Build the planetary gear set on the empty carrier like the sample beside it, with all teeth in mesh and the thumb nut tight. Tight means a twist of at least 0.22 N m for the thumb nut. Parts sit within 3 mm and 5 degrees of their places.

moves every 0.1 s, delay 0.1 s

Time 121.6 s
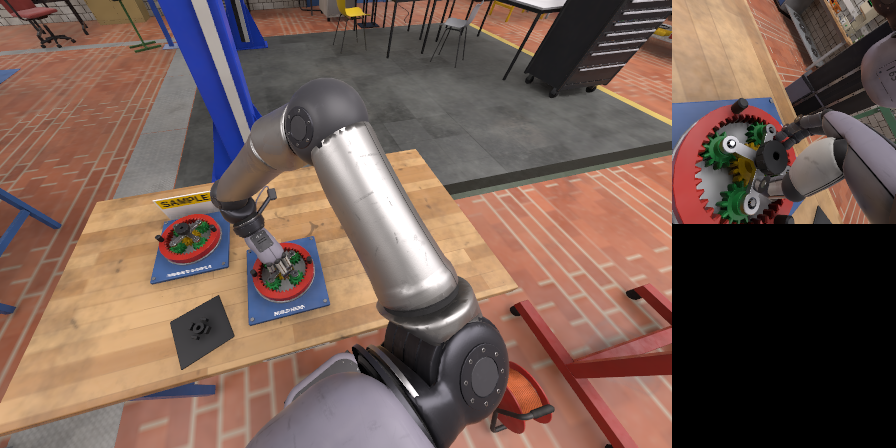C554 R466628313499600501565501424043t513511605i520567605m505567606r492533555e499535308 E465554

R499500499500502500500t500504500i500495500m500494500r500501500
R499500499500507500500i500495500m500495500
R499500499500515500500t500503500m500495500r500500501
R500500499500531500500t500499500i500498500m500499500
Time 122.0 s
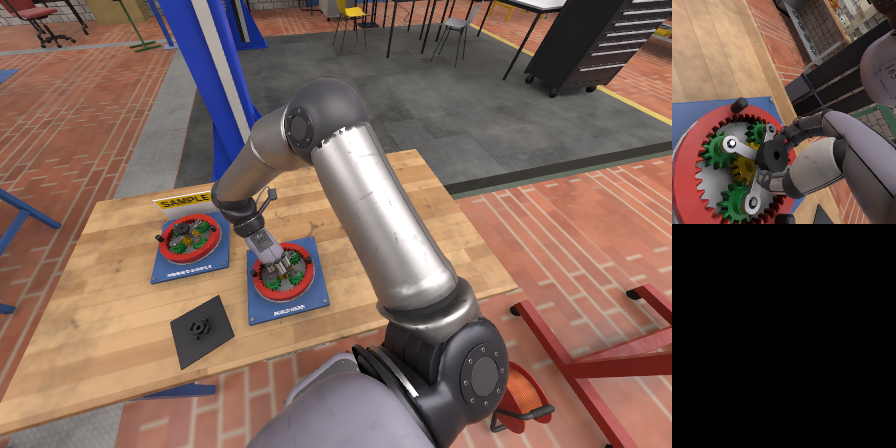C554 R466629313499600501563501422031t513517604i520561605m505560605r492534555e499535308 E465554

R500500499500547500500t501506499i499497499m500497499r500500499
R501499499500561500500t502511498i499495499m500496498r500500497
R501499499500570500500t502516497i499493499m500494498e538486507
R501499499500575500500e542482503
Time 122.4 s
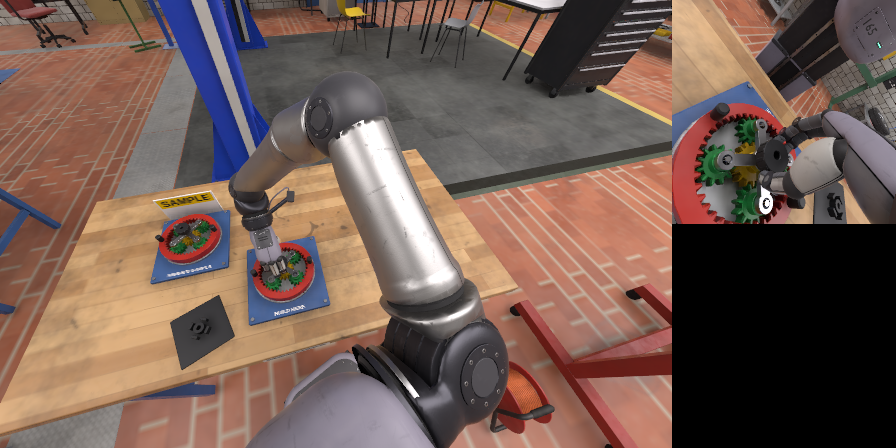C554 R466629313499600501522501402028t511517604i520559605m505557605r492534555e506534311 E465554

R501498498500578500500t504516496i499493498m500494498r500500498e544480498
R500498498499579500500r500500498e546481496
R500498498499579500500t505517496r500500498
R500498497499578500500i500495499r500500498
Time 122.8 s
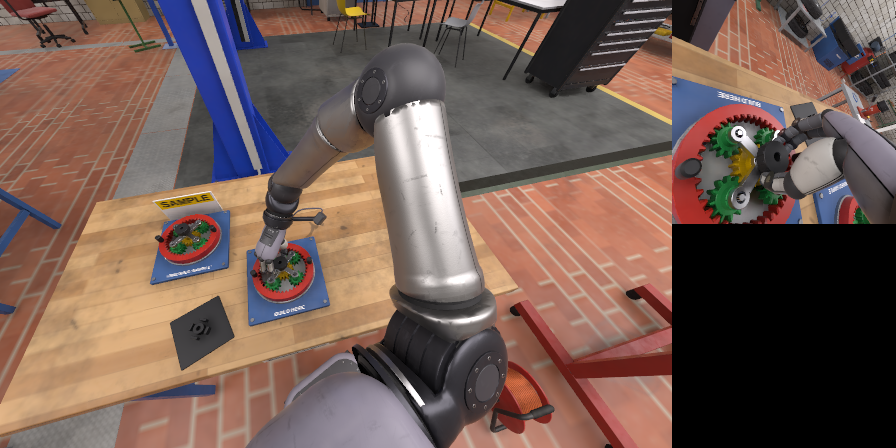C554 R466629313500600502440501420026t510518604i519557605m505556604r492534552e520528311 E465554

R501498496499578500500m499495499r500500498
R501498495499578500500
R501499495499578499500t507517496r500500498
R501499495500578499500
